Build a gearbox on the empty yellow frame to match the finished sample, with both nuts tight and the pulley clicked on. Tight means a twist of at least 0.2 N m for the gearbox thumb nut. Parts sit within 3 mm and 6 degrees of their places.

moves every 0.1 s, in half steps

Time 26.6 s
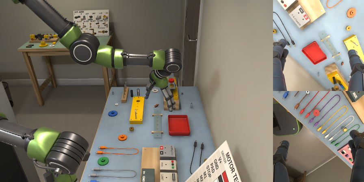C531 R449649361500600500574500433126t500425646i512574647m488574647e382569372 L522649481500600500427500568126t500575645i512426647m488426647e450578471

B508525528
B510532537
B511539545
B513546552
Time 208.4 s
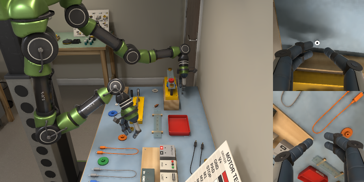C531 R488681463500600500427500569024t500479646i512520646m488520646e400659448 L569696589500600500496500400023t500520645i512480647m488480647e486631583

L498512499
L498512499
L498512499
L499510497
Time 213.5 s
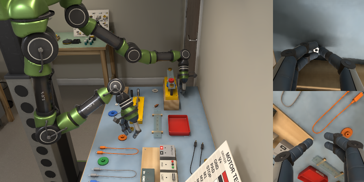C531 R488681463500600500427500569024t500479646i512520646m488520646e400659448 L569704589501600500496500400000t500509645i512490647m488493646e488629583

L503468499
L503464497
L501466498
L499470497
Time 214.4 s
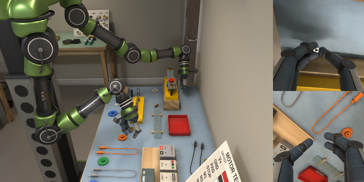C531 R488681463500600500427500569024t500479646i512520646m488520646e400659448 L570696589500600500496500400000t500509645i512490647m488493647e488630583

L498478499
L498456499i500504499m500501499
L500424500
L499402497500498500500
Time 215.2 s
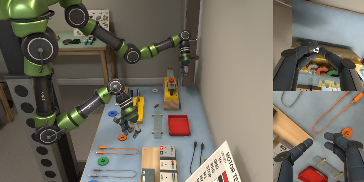C531 R488681463500600500427500569024t500479646i512520646m488520646e400659448 L570671589501600500505500400000t500509645i512490647m488493646e487631583

L482424496499458502500
L466438493499458502500t500497499m500501500
L440458487500458500500
L418474479500458500500
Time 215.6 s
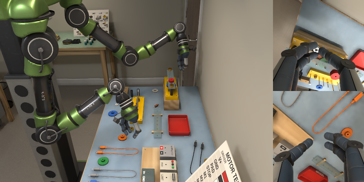C531 R488681463500600500427500569024t500479646i512520646m488520646e400659448 L565660588501600500530500405000t500508645i512490647m488493646e482635582

L400490473500458500500
L392500472499460502500t500496498
L390508471499460502500i500506497m500502499
L390510471499460502500
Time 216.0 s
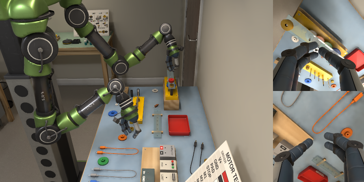C531 R488681463500600500427500569024t500479646i512520646m488520646e400659448 L548659583501600500553500415000t500508645i512490647m488493646e467647577

L390512466500460500500
L392514463500462500500i500506498
L394518457499462502500
L400522455499462502500i500505498m500501500
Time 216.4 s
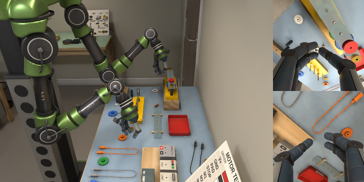C531 R488681463500600500427500569024t500479646i512520646m488520646e400659448 L529662577501600500571500430000t500508645i512490647m488493646e448656571

L401526452499464502500t500497499m500499500
L403530448502466501500
L404534446502466501500m500501500
L406536445500468500500
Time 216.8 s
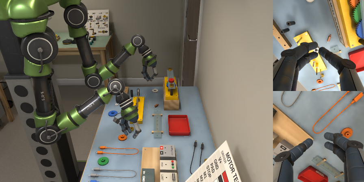C531 R488681463500600500427500569024t500479646i512520646m488520646e400659449 L513667568500600501585500447000t500508645i512490647m488493646e427660565

L408540446500468500500
L415544451500470500500
L432552461499476502500
L454558475500484500500
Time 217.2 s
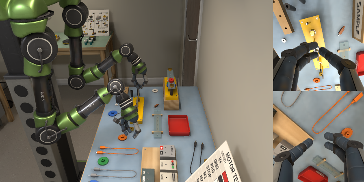C531 R488681463500600500427500569024t500479646i512520646m488520646e400659449 L498675560500600501593501463000t500509645i512490647m488493647e405659563

L475552487
L487542494500496500500
L496526498
hold
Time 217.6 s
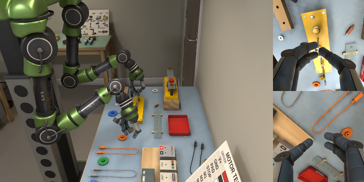C531 R488681463500600500427500569024t500479646i512520646m488520646e400659449 L495683558499600501594501467000t500509645i512490647m488493647e397657564

hold
hold
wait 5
L500502500502500501500
L503504499503500503500
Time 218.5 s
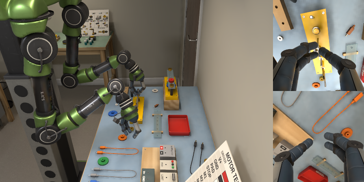C531 R488681463500600500427500569024t500479646i512520646m488520646e400659449 L495684558499600501594501467000t500509645i512490647m488493647e397657564

L503506499504500506500
L503504499504500506500
L501504498504500506500
L501502498
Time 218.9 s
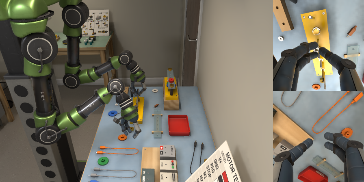C531 R488681463500600500427500569024t500479646i512520646m488520646e400659449 L496685558495600504594505467000t500509645i512490647m488493647e400658564

hold
hold
hold
L497502501
L497504501
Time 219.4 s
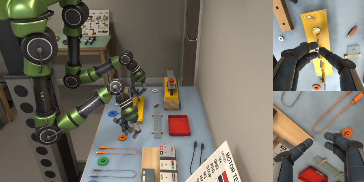C531 R488681463500600500427500569024t500479646i512520646m488520646e400659449 L496685558495600504594506467000t500509645i512490647m488493647e401658564

L497506501
hold
L498504499
L498504499
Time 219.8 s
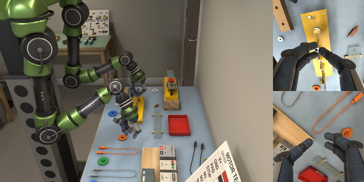C531 R488681463500600500427500569024t500479646i512520646m488520646e400659449 L496686558495600504594506467000t500509645i512490647m488493647e400658564

hold
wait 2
L500500500
L499504502
L497508501
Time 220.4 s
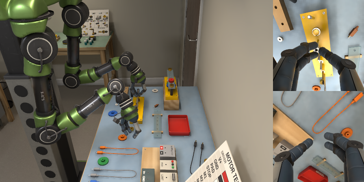C531 R488681463500600500427500569024t500479646i512520646m488520646e400659449 L496687558495600504594506467000t500509645i512490647m488493647e400658564

L497512501
L498512499
L498512499
L498512499
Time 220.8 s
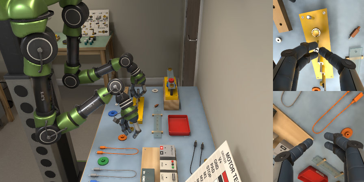C531 R488681463500600500427500569024t500479646i512520646m488520646e400659449 L496689558495600504594506467000t500509645i512490647m488493647e399657564

L498512499
L497512501
L497512501
L497512501
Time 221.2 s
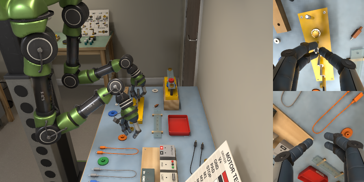C531 R488681463500600500427500569024t500479646i512520646m488520646e400659449 L496691558495600504594506467000t500509645i512490647m488493647e398657564

L500512500
L500512500
L500512500
L497512501
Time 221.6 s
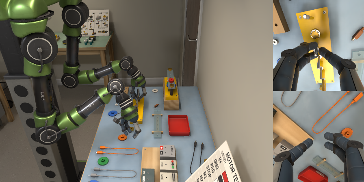C531 R488681463500600500427500569024t500479646i512520646m488520646e400659449 L496693558495600504594506467000t500509645i512490647m488493647e398657564

L497508501
hold
L500500500
hold
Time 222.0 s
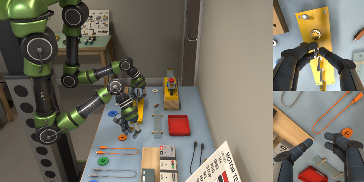C531 R488681463500600500427500569024t500479646i512520646m488520646e400659449 L496694558495600504594506467000t500509645i512490647m488493647e397657564

hold
Lt500499499i500502499
Lt500499500i500501500m500501500
Lt500502500i500499500m500498500
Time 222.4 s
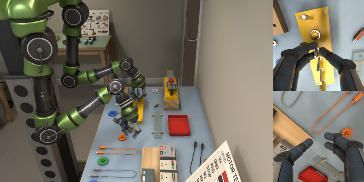C531 R488681463500600500427500569024t500479646i512520646m488520646e400659449 L496694558495600504594506467000t500509645i512490647m488493647e398657564

Lt500503500i500497500m500496500
Lt500504500i500496500m500495500
Lt500508500i500492500m500489500
Lt500511500i500489499m500487500
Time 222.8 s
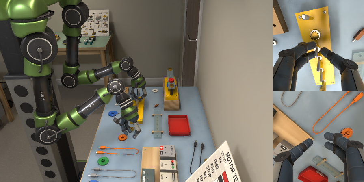C531 R488681463500600500427500569024t500479646i512520646m488520646e400659449 L496694558495600504594506467010t500514645i512485647m488488646e398657564

Li500493500m500490500
hold
hold
hold
hold
